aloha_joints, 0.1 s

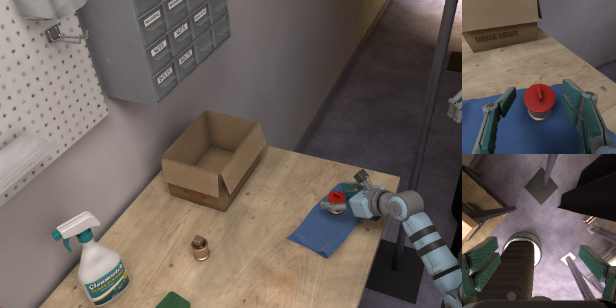R joints 70 0 45 0 -115 0, 553 -212 1054, 0 0 -100, 0 -100 0, 120. L joints 3 -10 112 -28 -57 -162, 496 241 951, 81 30 -51, 35 -94 0, 75. Torso joints 417. Camera -279 694 1855, 75 -17 -64, -30 -95 -10
[0.046, -0.172, 1.946, -0.481, -0.992, -2.831, 0.62, 1.216, 0.000, 0.790, 0.000, -2.007, 0.001, 1.00, 0.417]

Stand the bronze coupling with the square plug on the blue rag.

[0.136, -0.176, 2.080, -0.406, -1.292, -2.953, 0.62, 1.218, 0.000, 0.785, 0.000, -2.004, 0.001, 1.00, 0.417]
